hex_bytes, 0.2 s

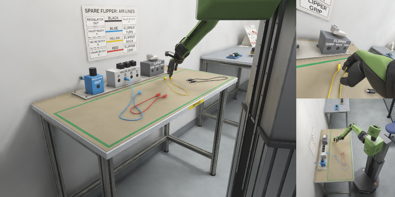R 138 343 1283, -19 97 16, 2 -16 99, 23, tips 15 28 125, 24 66 125, 7 66 125, -10 40 66. Base. Camera 1245, 0 37 93, 100 1 0

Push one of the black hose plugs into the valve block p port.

6208BA7B393C7A06F9C2A800800800800800800800800800800800800800800800
